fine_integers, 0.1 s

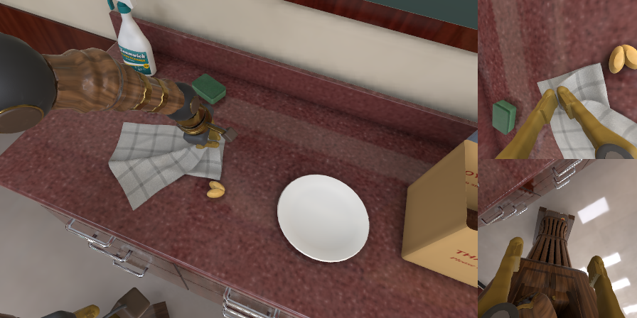R 299 19 1143, 0 -1 -100, 0 -100 1, 100. L 588 395 964, 35 13 -93, -52 -79 -31, 1. Camera 443 -20 1574, 25 47 -85, 92 -39 6
29890,1873,114325,31350,-3,5,10000,58808,39493,96391,-27384,8762,-4442,148

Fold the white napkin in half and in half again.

29874,1861,114325,31362,-1,19,10000,58781,39490,96398,-27380,8747,-4448,31
